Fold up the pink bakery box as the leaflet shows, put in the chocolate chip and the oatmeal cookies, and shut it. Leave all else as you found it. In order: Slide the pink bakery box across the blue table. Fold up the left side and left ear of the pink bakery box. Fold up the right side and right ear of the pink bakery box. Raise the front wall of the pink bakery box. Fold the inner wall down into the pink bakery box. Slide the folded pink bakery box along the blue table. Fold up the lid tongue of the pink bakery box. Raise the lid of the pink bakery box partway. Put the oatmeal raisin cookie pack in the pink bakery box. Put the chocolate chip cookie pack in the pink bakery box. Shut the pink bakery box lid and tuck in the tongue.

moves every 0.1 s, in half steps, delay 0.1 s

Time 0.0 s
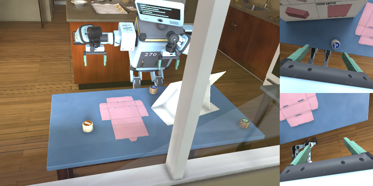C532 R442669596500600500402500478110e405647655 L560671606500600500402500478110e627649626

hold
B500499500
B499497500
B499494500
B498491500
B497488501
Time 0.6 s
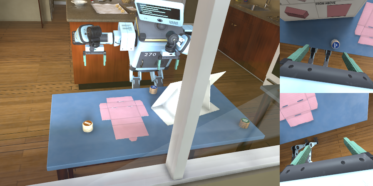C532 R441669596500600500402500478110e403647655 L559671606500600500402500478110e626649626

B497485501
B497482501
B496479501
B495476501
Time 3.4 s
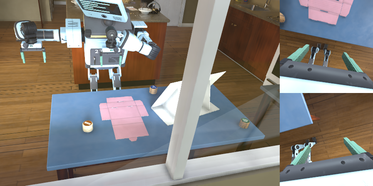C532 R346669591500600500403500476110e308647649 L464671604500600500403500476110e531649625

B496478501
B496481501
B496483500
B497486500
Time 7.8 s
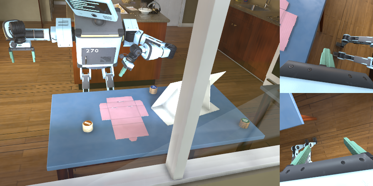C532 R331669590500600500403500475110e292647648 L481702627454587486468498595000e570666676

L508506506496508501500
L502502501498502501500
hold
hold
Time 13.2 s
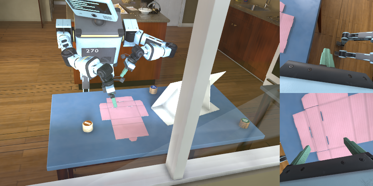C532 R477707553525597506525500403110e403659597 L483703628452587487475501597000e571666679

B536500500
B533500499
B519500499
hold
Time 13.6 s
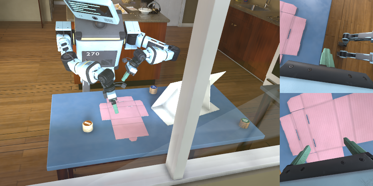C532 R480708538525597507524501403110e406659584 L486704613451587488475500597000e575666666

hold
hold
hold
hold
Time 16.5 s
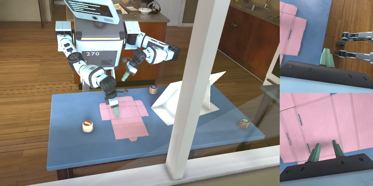C532 R483717537525597507524500403040e414661587 L486704614452587487475500597000e575666665

hold
R500504500
R498504501
R499506502
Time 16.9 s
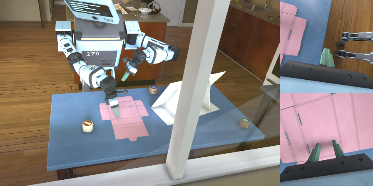C532 R483718537525597506525500403040e414662587 L486704614452587487475500597000e575666665

R500506500
R500506500
R500508500
R500510500
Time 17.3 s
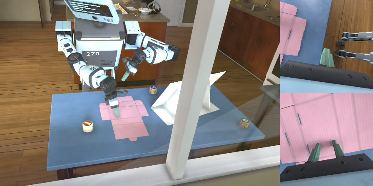C532 R483719537525597506525500403040e414662587 L486703614452587487475500597000e575666665

R500500500
hold
hold
hold
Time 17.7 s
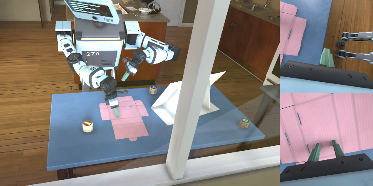C532 R483719537525597506525500403040e414662587 L486704614452587487475500597000e575666665

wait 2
R499502502
R494504508
R489508513
R486508516
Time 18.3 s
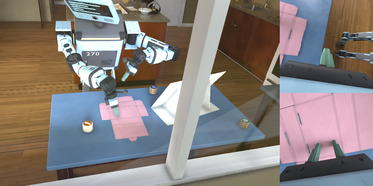C532 R483719538525597506525500403040e412663586 L486704614452587487475500597000e575666665

R482508519
R482510519
R480510520
R479510522
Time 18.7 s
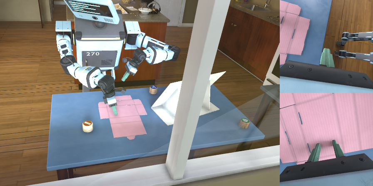C532 R480719541525597506525499403039e403666583 L486704614452587487475500597000e575666665

R479512522
R477512525
R476510525
R476512525
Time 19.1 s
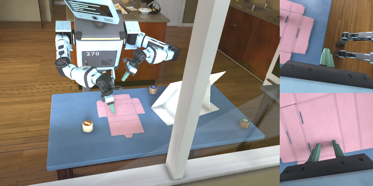C532 R476719546526597506525499403039e395669581 L486704614451587487475500597000e575666665

R474512527
R474512527
R474512527
R472512528
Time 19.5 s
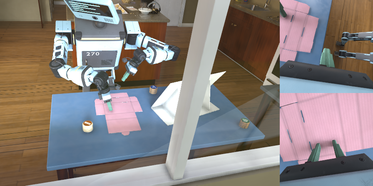C532 R472719550526596506525499403039e387671580 L486704614451587487475500597000e575666665

R472512528
R473512530
R473512530
R473512530
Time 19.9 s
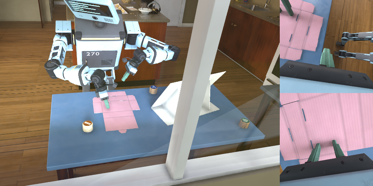C532 R466719556526596506525499403039e380673580 L486704614451587487475500597000e575666665

R473512530
R471512530
R471512530
R473512530
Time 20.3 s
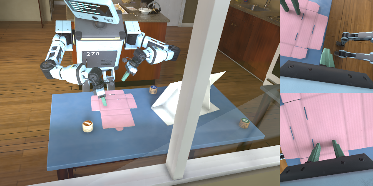C532 R462719561526596506525499403039e373674581 L486704614451587487475500597000e575666665

R473512530
R473512530
R473512530
R474514527
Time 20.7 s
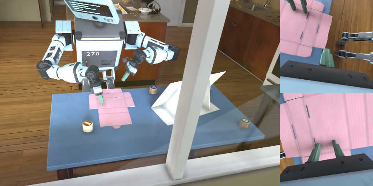C532 R456719568526597506525499403039e367676581 L486704614451587487475500597000e575666665

R472514528
R474514527
R474512527
R474512527
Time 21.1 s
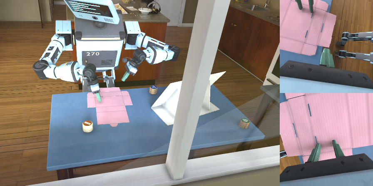C532 R451719573526596506525499403039e361677582 L486704614451587487475500597000e575666665

R476512527
R476512525
R477512525
R479512524
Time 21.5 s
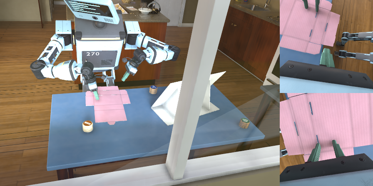C532 R447719578526596506525499403039e357677584 L486704614451587487475500597000e575666665

R479512522
R481512522
R483510521
R484510519
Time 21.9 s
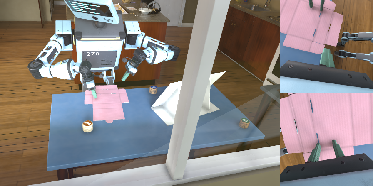C532 R443719582525597506525499403039e353678585 L486704614452587487475500597000e575666665

R488510516
hold
hold
hold
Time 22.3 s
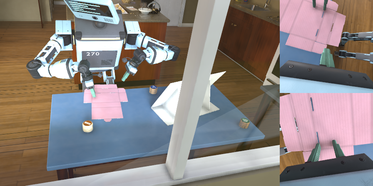C532 R441719584525597506525499403039e351678586 L486704614452587487475500597000e575666665

R503498497
R505498495
R510496491500500500500
R512496491500502500500
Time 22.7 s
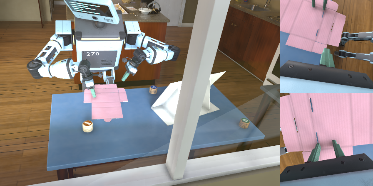C532 R441718584525597506525500403040e351678585 L486704614452587487475500597000e575666665

R515496488500504500500
R518498483500506500500
R520498480500506500500
R522498482500506500500
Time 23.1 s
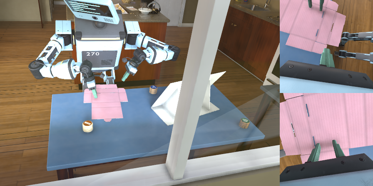C532 R444718581525597506523500403040e355678584 L486703614452587487475500597000e575666665

R523500484500506500500
R521502486500504500500
R518504489500504500500
R514506490
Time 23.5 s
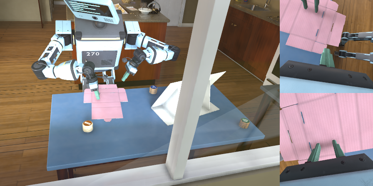C532 R449718577525597505519500402040e359678583 L486704614452587487475500597000e575666665

R511508495500502500500
R507510496
R504510499
hold
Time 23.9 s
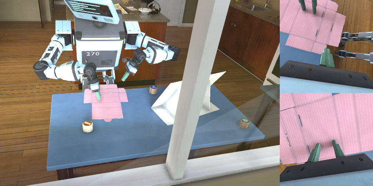C532 R451719576525597505517500401040e362678583 L486703614452587487475500597000e575666665

hold
hold
R502508499
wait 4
R500510500
R499510502
R495510505502498499500
R493510506
R490510509
